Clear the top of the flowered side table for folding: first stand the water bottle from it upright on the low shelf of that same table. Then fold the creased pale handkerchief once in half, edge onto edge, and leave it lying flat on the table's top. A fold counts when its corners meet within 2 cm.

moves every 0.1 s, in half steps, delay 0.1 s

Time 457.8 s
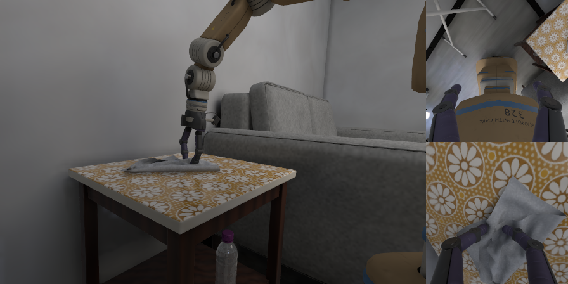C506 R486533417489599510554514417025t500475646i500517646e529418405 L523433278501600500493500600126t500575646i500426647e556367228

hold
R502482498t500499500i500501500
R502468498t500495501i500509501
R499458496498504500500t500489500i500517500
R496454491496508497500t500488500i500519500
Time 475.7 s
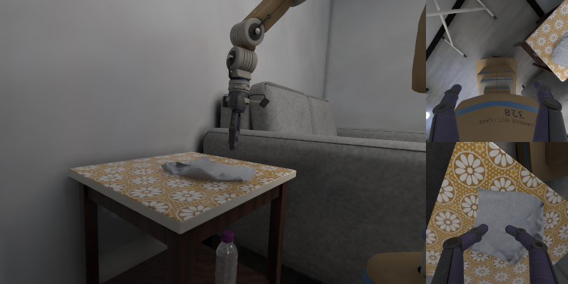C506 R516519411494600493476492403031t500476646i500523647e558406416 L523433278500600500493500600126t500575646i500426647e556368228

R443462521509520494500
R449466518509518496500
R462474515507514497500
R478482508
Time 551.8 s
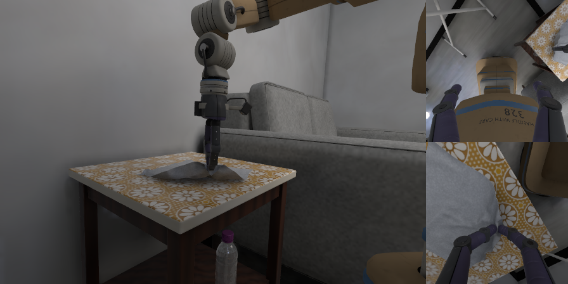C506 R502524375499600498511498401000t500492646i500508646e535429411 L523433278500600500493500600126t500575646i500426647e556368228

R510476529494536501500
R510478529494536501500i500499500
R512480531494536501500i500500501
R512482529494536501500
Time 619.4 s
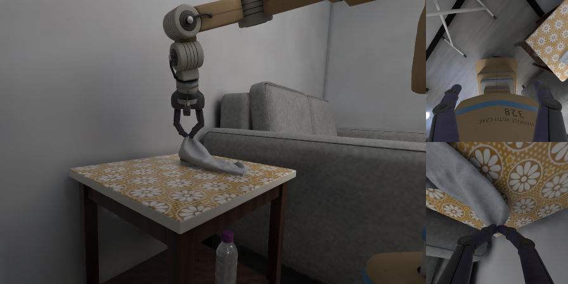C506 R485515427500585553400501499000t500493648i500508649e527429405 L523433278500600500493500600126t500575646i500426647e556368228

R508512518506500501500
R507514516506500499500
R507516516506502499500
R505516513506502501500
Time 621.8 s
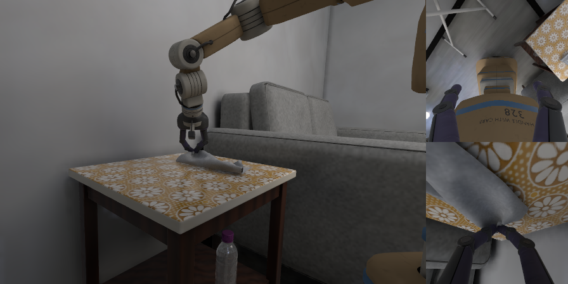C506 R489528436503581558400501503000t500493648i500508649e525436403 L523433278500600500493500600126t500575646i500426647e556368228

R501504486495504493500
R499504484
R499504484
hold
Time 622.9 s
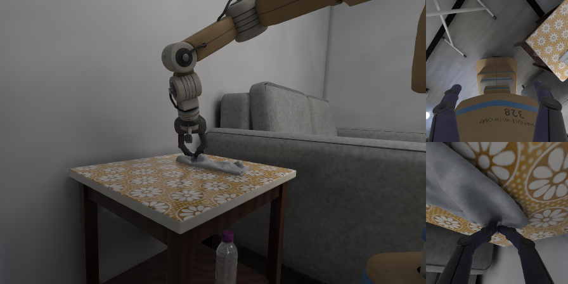C506 R489530432507583556400505505000t500492647i500508648e522437401 L523433278500600500493500600126t500575646i500426647e556368228

Rt500492499i500508498
Rt500494500i500507500
Ri500503500
hold
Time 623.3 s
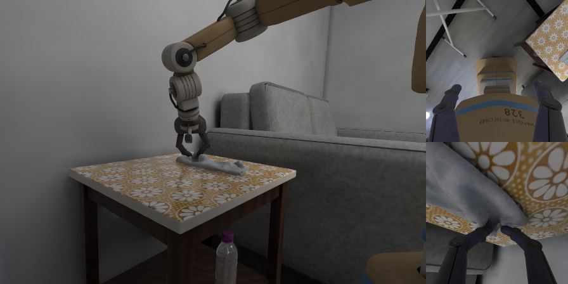C506 R489530432507583556400505505014t500484646i500515646e522437401 L523433278500600500493500600126t500575646i500426647e556368228

hold
R502494498
R503494496
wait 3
R499484494498500502500
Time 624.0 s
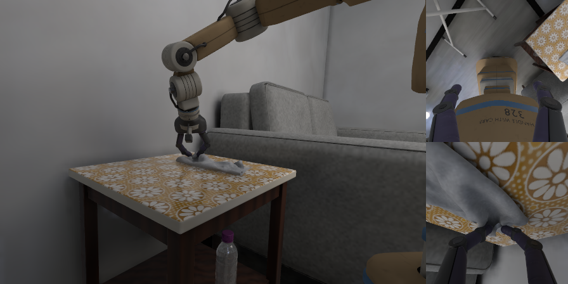C506 R489530432507583556400505505014t500484646i500515646e523437401 L523433278500600500493500600126t500575646i500426647e556368228

R498472491496500501500
R493466494487498501500
R490464500479494502500
R488468508473494503500
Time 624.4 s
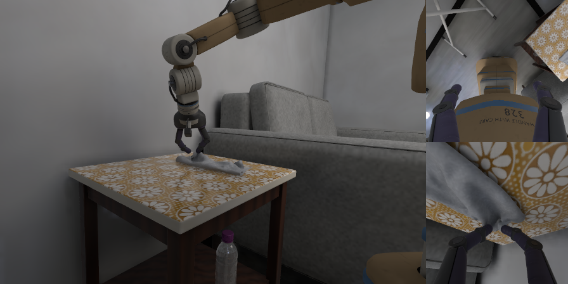C506 R488526431506585552400505504014t500484646i500515646e524434403 L523433278501600500493500600126t500575646i500426647e556368228

R488472510471494504500
R487476512469492504500
R485476511469492504500
R487478512473492504500
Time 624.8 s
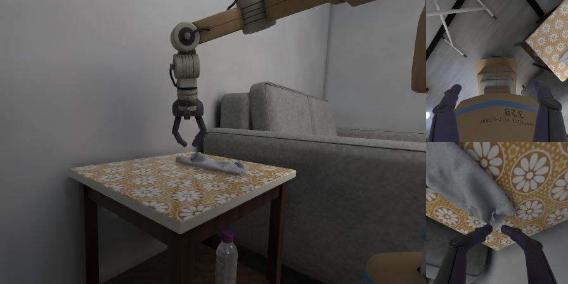C506 R485521432502594533400503498014t500484646i500515646e530431408 L523433278500600500493500600126t500575646i500426647e556368228

R490480508476494505500
R495486505485496503500
R500492500
hold
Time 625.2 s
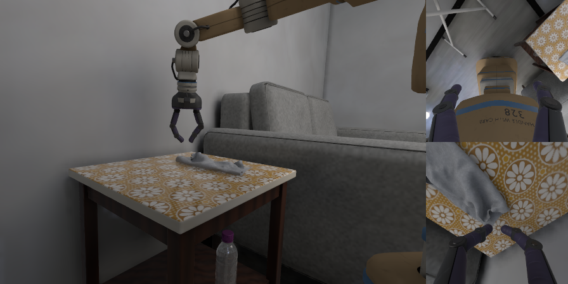C506 R482518434499599517400500494014t500484646i500515646e531430408 L523433278500600500493500600126t500575646i500426647e556368228

hold
R512504502503492496500t500494500i500507500
R521514506506484493500t500493500
R527520508506480491500
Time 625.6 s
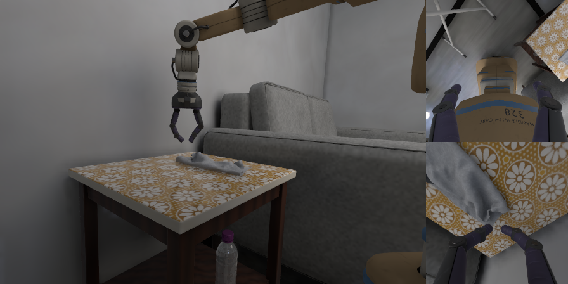C506 R483519435500598518401502490020t500481646i500518646e532430409 L523433278500600500493500600126t500575646i500426647e556368228

R527518508506480491500t500498500
R527516508506480491500
R523514507506482493500
R516508503503490495500
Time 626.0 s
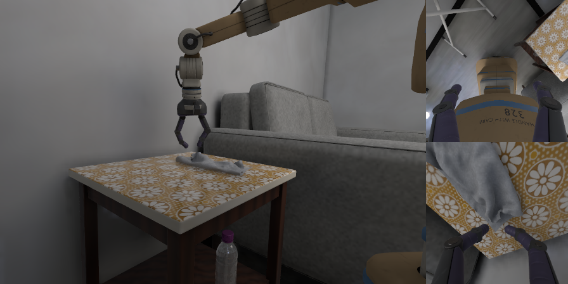C506 R488524437503597522403509476028t500477646i500522646e533432410 L523433278500600500493500600126t500575646i500426647e556368228

hold
hold
hold
R500500498498486502500
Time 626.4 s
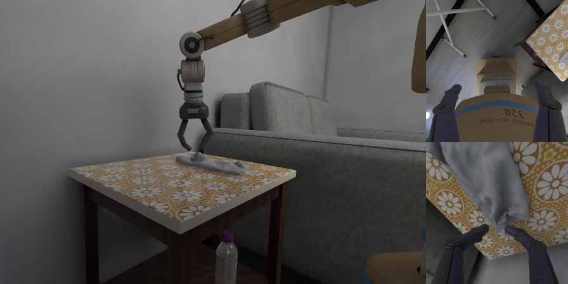C506 R490525437504597523404511473028t500477646i500522646e533432410 L523433278500600500493500600126t500575646i500426647e556368228

R500506500494474501500
R500510502494472501500
R500512500496478501500
R502512498498488502500
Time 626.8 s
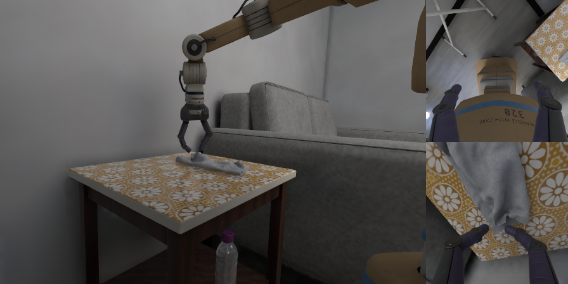C506 R489527438501598520409510460028t500477646i500522646e534433411 L523433278500600500493500600126t500575646i500426647e556368228

R502512498
R502512498
R500512498
R502506498
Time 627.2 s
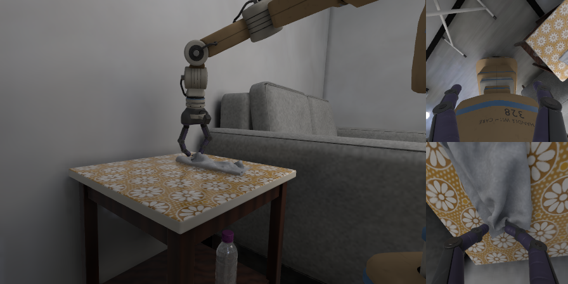C506 R489531438500598519411509455028t500477646i500522646e534435411 L523433278500600500493500600126t500575646i500426647e556368228

hold
hold
R500496500
R497498504
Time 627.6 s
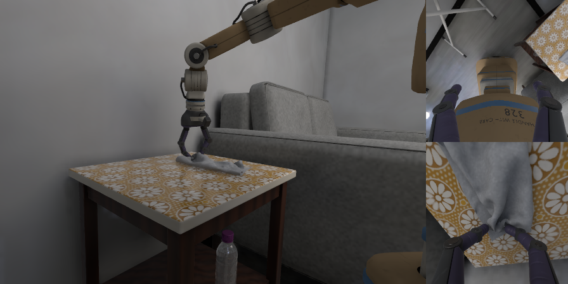C506 R489531438500598519411509455028t500477646i500522646e534435411 L523433278500600500493500600126t500575646i500426647e556368228

R497498505
R497498504
hold
hold
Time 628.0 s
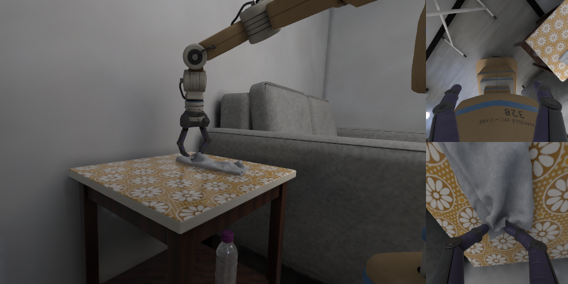C506 R488532439500598519411509455028t500477646i500522646e533435410 L523433278500600500493500600126t500575646i500426647e556368228

hold
Rt500505500i500496500
hold
Rt500505500i500496500
Rt500505500i500496500
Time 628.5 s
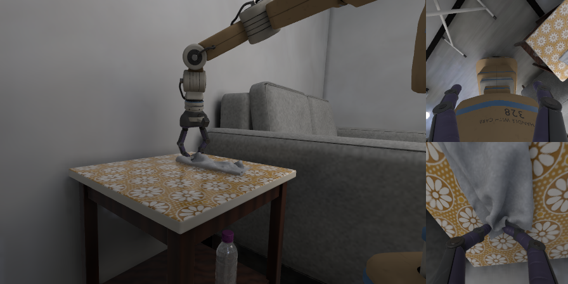C506 R488532439500598519411509455019t500482646i500518646e533435410 L523433278500600500493500600126t500575646i500426647e556368228

Rt500505500i500496500
Rt500505500i500496500
Rt500505500i500496500
Rt500505500i500496500
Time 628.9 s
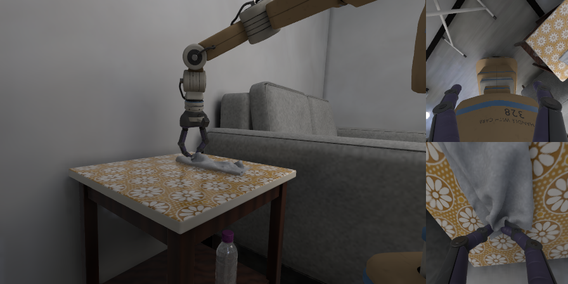C506 R488532439500598519411509455010t500488646i500514646e533435410 L523433278500600500493500600126t500575646i500426647e556368228

Rt500505500i500496500
Rt500505500i500496500
Rt500505500i500495500
Rt500505500i500495500
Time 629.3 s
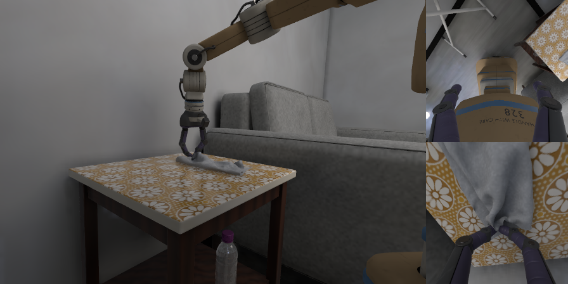C506 R488532439500598519411509455000t500494647i500510647e533435410 L523433278500600500493500600126t500575646i500426647e556368228

Rt500505500i500494500
Rt500505499i500493499
Rt500506497i500493497
Rt500511495i500487494
Rt500514493i500483492
Ri500482492
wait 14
R502490500t500513494i500484493
R502484500t500512495i500485494
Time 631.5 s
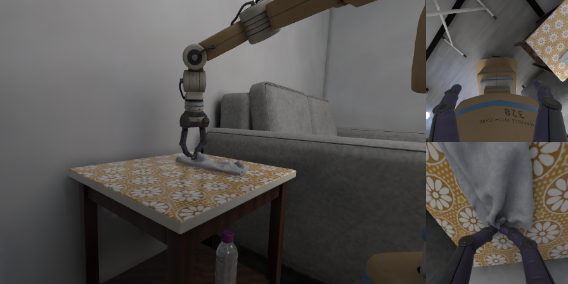C506 R488532439500598519411509455000t500495648i500510648e533435410 L523433278500600500493500600126t500575646i500426647e556368228

R502480502505500503500t500511495i500486494
R500482502511502504500i500487495
R499484504515502507500t500510496
R499486504519504508500i500488495
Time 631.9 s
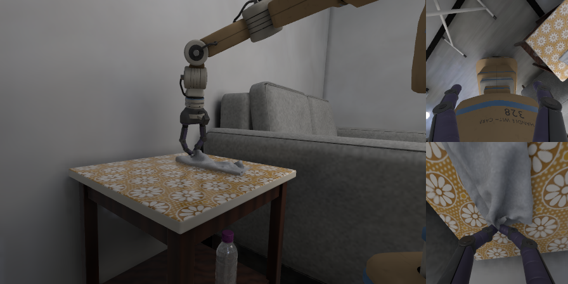C506 R488529440498597524411509456000t500495648i500510648e535434411 L523433278500600500493500600126t500575646i500426647e556368228

R500490502513502507500
hold
hold
Rt500509496
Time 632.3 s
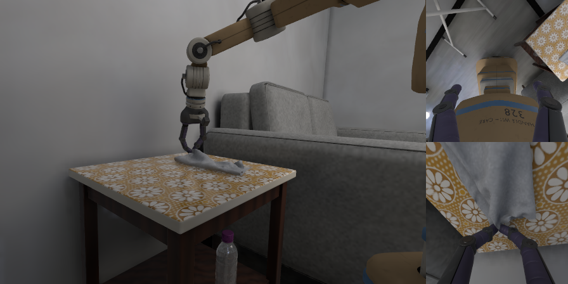C506 R487528441494595531410509457000t500495648i500510648e537433412 L523433278500600500493500600126t500575646i500426647e556368228

hold
R502496498502500500500
R502494498511500498500
R502494498523500497500
R501496496529500496500
R498496498531500496500
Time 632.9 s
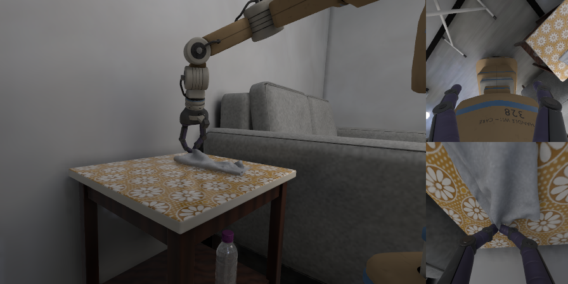C506 R487528441496591541410515459000t500495648i500510648e536433412 L523433278500600500493500600126t500575646i500426647e556368228

R500496500531500498500
R502496500531500496500
R502498500531500496500i500488496
R502500502529500496500
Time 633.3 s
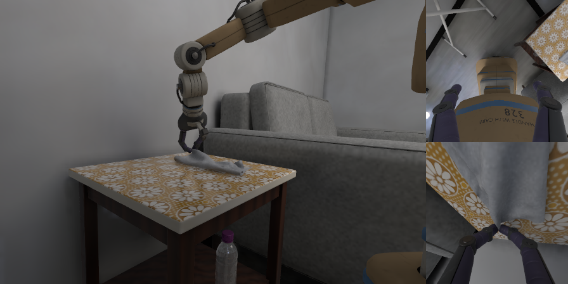C506 R487527442498578562411527464000t500495648i500510648e528436405 L523433278500600500493500600126t500575646i500426647e556368228

R502498502519500498500
R500496500
R502496498502500500500
hold
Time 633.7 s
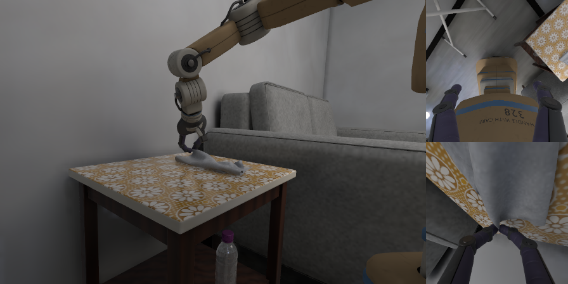C506 R487528442499573568411531466000t500495648i500510648e525438403 L523433278500600500493500600126t500575646i500426647e556368228

hold
hold
R500496502
R497496504
R495496503
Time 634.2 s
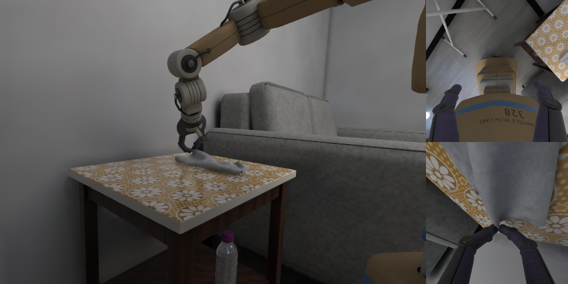C506 R486528443499573569411531466000t500495648i500510648e524439402 L523433278500600500493500600126t500575646i500426647e556368228

R495496503
R495496503
R495496503
hold
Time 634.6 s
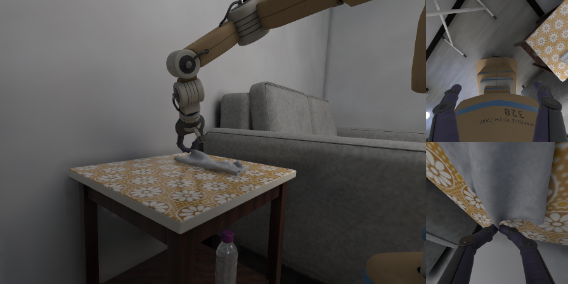C506 R485528444499573569411531466000t500495648i500510648e524439402 L523433278500600500493500600126t500575646i500426647e556368228

R500496500500500500500
hold
hold
R505496497505488497500
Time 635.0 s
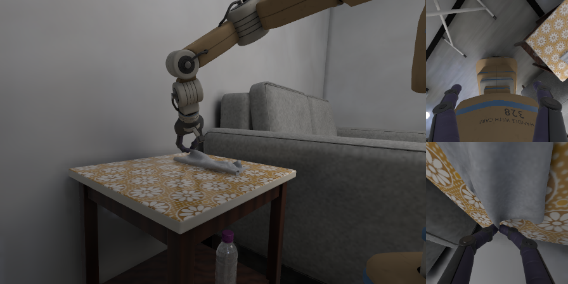C506 R485528444499573568411531466000t500495648i500510648e524439402 L523433278500600500493500600126t500575646i500426647e556368228

R505496497512476492500e512510511
R507496497514470491500
R507498497516470491500e518514514
R505498497516470493500
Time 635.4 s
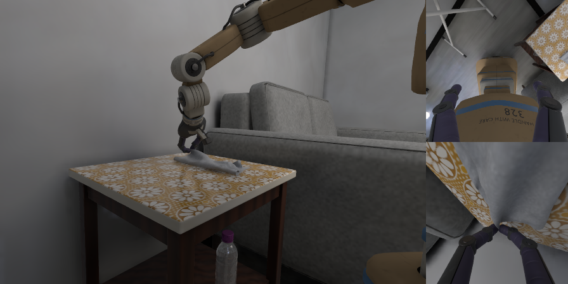C506 R485528444490567574421539453000t500495648i500510648e527440404 L523433278500600500493500600126t500575646i500426647e556368228

R504498499514470493500
R504498499514470493500e523510517
R505496497514472493500
R504496499509482496500
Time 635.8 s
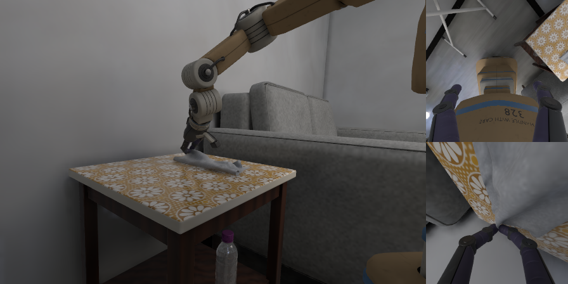C506 R486528444479561576433548443000t500495648i500510648e530442407 L523433278501600500493500600126t500575646i500426647e556368228

hold
hold
hold
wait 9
R498498498504506489500
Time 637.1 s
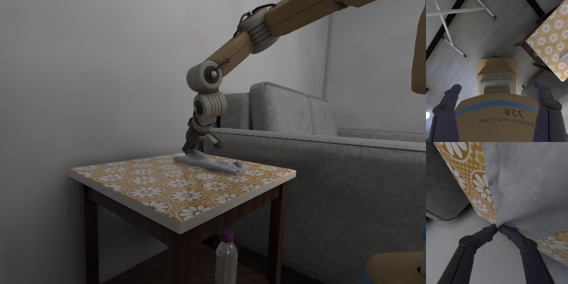C506 R486528444475559577437550441000t500495648i500510648e532442408 L523433278500600500493500600126t500575646i500426647e556368228

R496500497509512475500
R495502495510514473500
R499502496507512477500
R500504498505508485500
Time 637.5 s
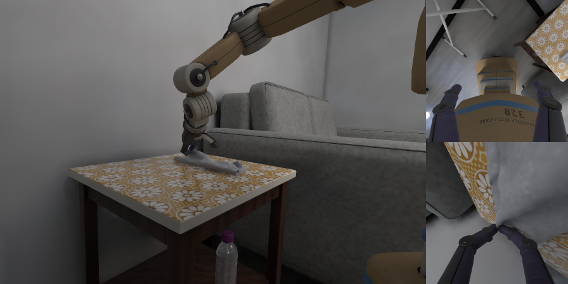C506 R485529444487558581441561447000t500495648i500510648e524445401 L523433278500600500493500600126t500575646i500426647e556368228

R502504498
R502502498
hold
hold
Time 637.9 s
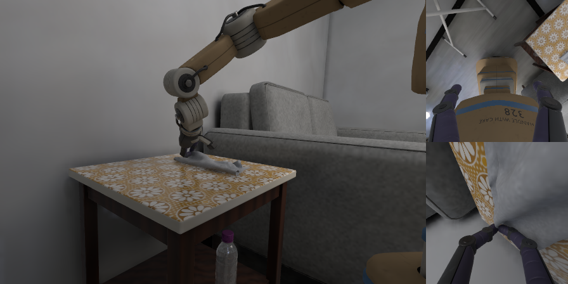C506 R485530444494557582443566451000t500495648i500510648e521448397 L523433278500600500493500600126t500575646i500426647e556368228

hold
Rt500507496i500490496
Rt500501497i500496497
Rt500493498i500502498
Rt500491499i500505499
Rt500491500i500506500
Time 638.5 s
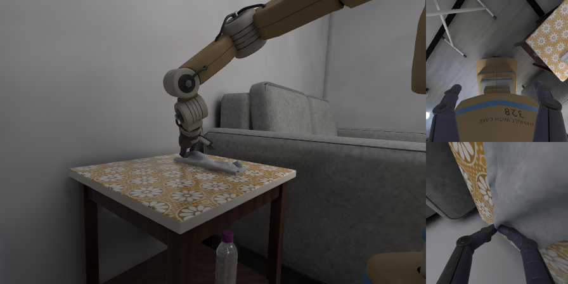C506 R485530444494557582443566451000t500493646i500509647e521448397 L523433278500600500493500600126t500575646i500426647e556368228

Rt500496500i500504500
Ri500501500
hold
R502494498
R504492499
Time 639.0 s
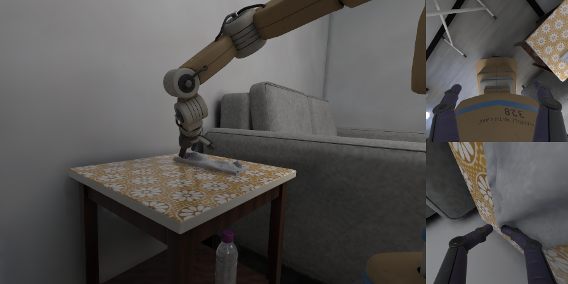C506 R485530444494557582443566451013t500485646i500514646e521448397 L523433278500600500493500600126t500575646i500426647e556368228

R506490501
R505490503498502500500
R506492501
R504494499500500500500
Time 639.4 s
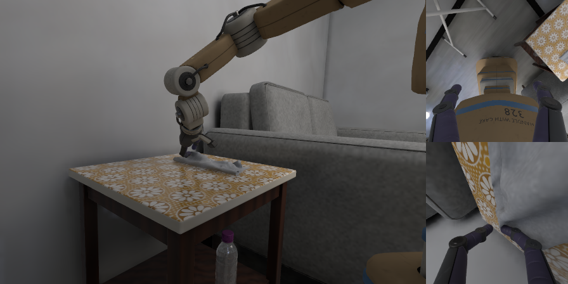C506 R486529444495558582443565450013t500485646i500514646e522447398 L523433278500600500493500600126t500575646i500426647e556368228

hold
hold
hold
R493494505
R481488510
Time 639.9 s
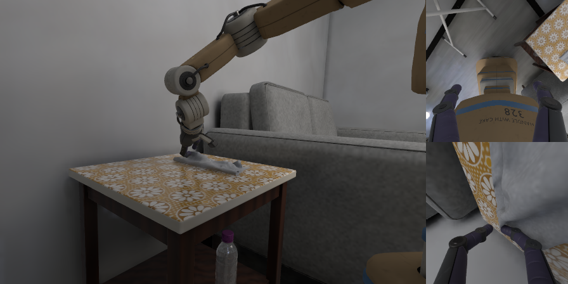C506 R486529444494557582443565450013t500485646i500514646e521447398 L523433278500600500493500600126t500575646i500426647e556368228

R479476512
R482466508500500502500
R491466502494510507500
R499472496485520511500
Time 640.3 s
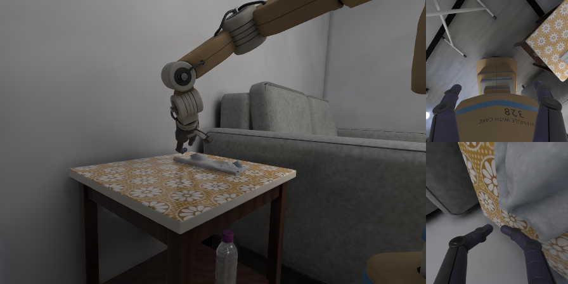C506 R482525447495558581442565450013t500485646i500514646e521444398 L523433278500600500493500600126t500575646i500426647e556368228

R503480495481524512500
R506484493481526514500
R508488493481526514500
R509488494480528516500
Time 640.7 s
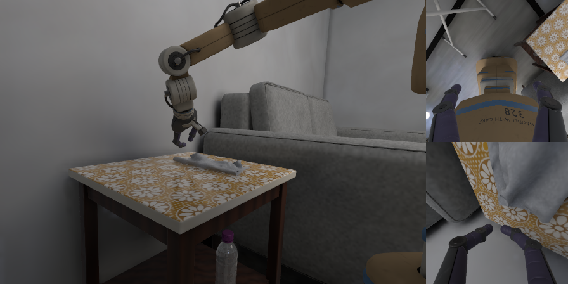C506 R482522445502568573428552454013t500485646i500514646e522441400 L523433278500600500493500600126t500575646i500426647e556368228

R509488494480528516500
R509488494481528514500
R508488493479526514500
R508488493479526514500
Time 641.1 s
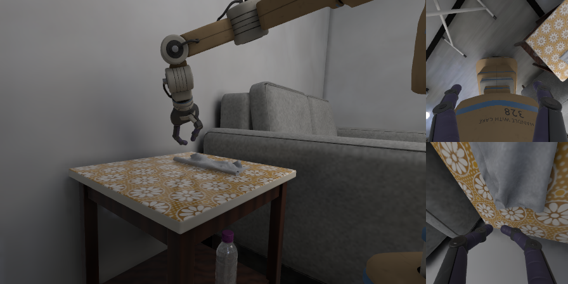C506 R484521444507577563416539462013t500485646i500514646e523439401 L523433278500600500493500600126t500575646i500426647e556368228

R509488494479526514500
R509488494480528516500
R509488494480526516500
R509490494478526516500e508488510
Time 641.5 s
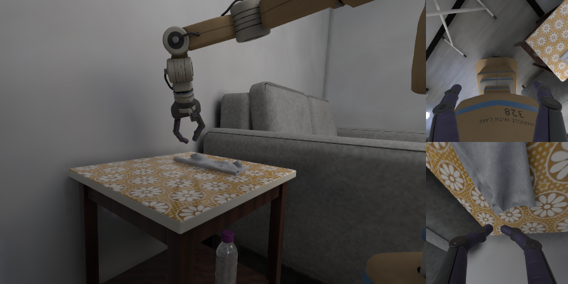C506 R485519443509587549406524475013t500485646i500514646e526437404 L523433278500600500493500600126t500575646i500426647e556368228

R511490494479526514500e509486508
R510488492479528514500
R512488492481528514500
R511490494481526514500
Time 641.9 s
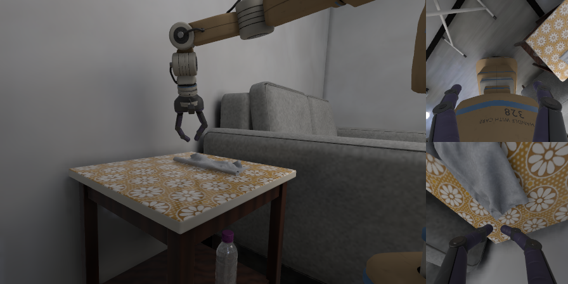C506 R486518441508594533401511491013t500485646i500514646e529435407 L523433278500600500493500600126t500575646i500426647e556368228

R511490494481524514500
R508490493483522513500
R507492495488514508500
hold
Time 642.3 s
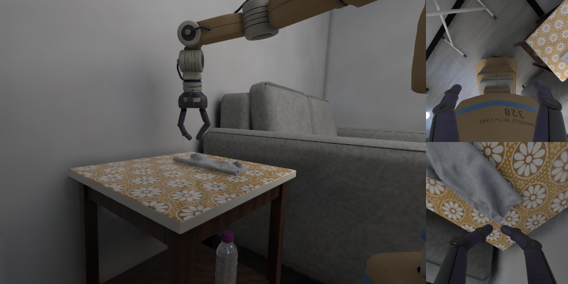C506 R488517440502598518400501510013t500485646i500514646e534434410 L523433278500600500493500600126t500575646i500426647e556368228

hold
hold
R516498493499490506500t500497500i500504500
R529500488496478511500
